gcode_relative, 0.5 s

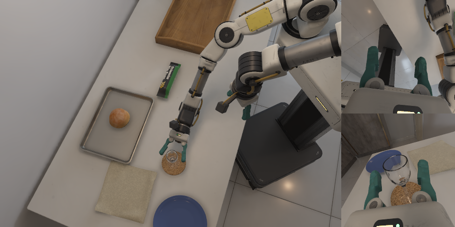R 629 -23 106, 70 71 -10, 71 -70 0, 72. L 403 -12 361, 0 0 -100, 0 -100 0, 72. Camera 695 241 1104, -12 -39 -91, -91 42 -6

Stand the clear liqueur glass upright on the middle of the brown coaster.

T1 G91 G1 X-23.9 Y-23.6 Z11.8
